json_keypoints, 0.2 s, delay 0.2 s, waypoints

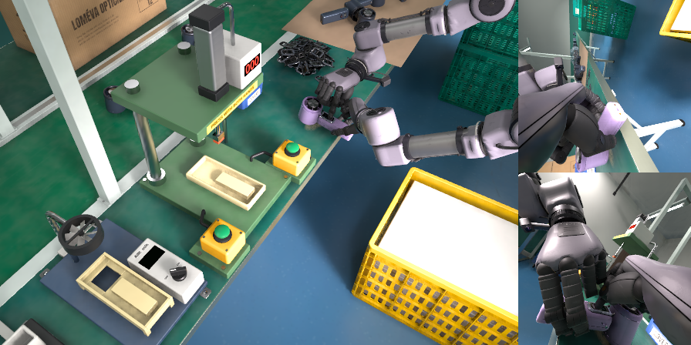R 452 55 51, 17 63 -76, 25 72 65, 0, tips 30 75 63, 19 33 118, 5 44 74, -11 40 66, -27 38 60. L 414 49 19, 70 -7 -71, 10 100 0, 31, tips 15 -24 124, 22 -69 125, 5 -70 125, -12 -41 58, -27 -39 52. Base. Camera 222 941 838, 29 -59 -75, -90 -44 0
{"right": {"points": [431.2, -20.5, 142.5, 449.5, 47.6, 44.9, 454.6, 62.0, 57.9], "thumb": [29.5, 75.0, 63.2], "index": [19.3, 33.3, 118.2], "middle": [5.0, 43.7, 74.3], "ring": [-11.3, 39.7, 66.0], "little": [-27.1, 37.7, 59.6]}, "left": {"points": [329.9, 57.4, 103.8, 416.5, 74.7, 18.7, 411.6, 24.2, 18.6], "thumb": [14.7, -23.6, 124.2], "index": [22.5, -69.1, 125.4], "middle": [5.0, -69.5, 124.8], "ring": [-11.6, -41.0, 57.7], "little": [-27.4, -38.7, 52.1]}, "base": [0.0, 0.0, 0.000]}

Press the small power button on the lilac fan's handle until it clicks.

{"right": {"points": [430.8, -19.9, 138.9, 448.3, 48.0, 41.0, 453.2, 62.5, 53.9], "thumb": [22.5, 47.0, 79.2], "index": [20.3, 48.5, 125.3], "middle": [5.0, 43.7, 74.2], "ring": [-11.2, 39.8, 65.9], "little": [-26.9, 37.9, 59.7]}, "left": {"points": [330.9, 56.2, 105.1, 416.3, 66.7, 19.6, 412.9, 30.7, 19.4], "thumb": [18.0, -54.5, 113.3], "index": [21.5, -52.4, 120.5], "middle": [5.0, -53.8, 119.0], "ring": [-11.6, -42.0, 55.7], "little": [-27.3, -39.4, 51.1]}, "base": [0.3, 0.1, 0.000]}
